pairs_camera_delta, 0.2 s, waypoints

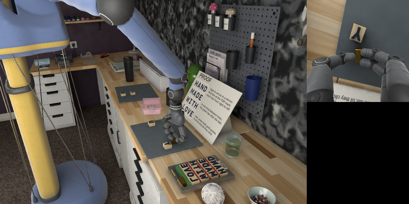R 116 196 1238, 4 91 41, -57 -32 76, 12, tips 0 -17 159, 15 16 160, -15 17 160. Base. Camera 1460, -4 -91 -41

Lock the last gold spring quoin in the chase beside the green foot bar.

position x=+1 y=-1 z=+0 grip=-5 thumb thumb_x=+0 thumb_y=+3 thumb_z=-2 index index_x=+0 index_y=-4 index_z=-2 middle middle_x=+0 middle_y=-4 middle_z=-2 | base forward=+0 left=+0 turn_left=+0.0
